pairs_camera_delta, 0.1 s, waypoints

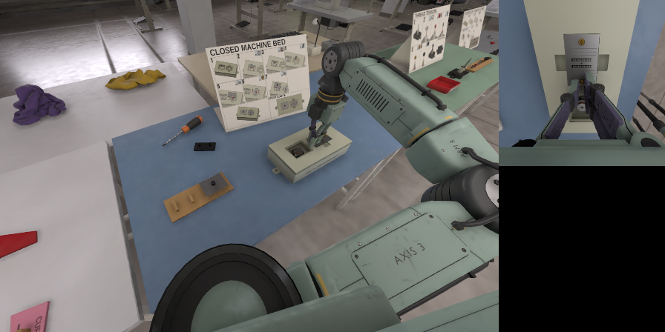R 215 -92 608, 0 63 77, 53 66 -54, 8. Base. Head -13 51. Camera 492, 0 -63 -77

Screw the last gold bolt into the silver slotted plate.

position x=-1 y=-3 z=+3 rotation rx=+0.0 ry=+26.7 rz=+32.7 grip=-8 | base forward=+0 left=+0 turn_left=+0.0 | head pan=+0.9 tilt=-0.3
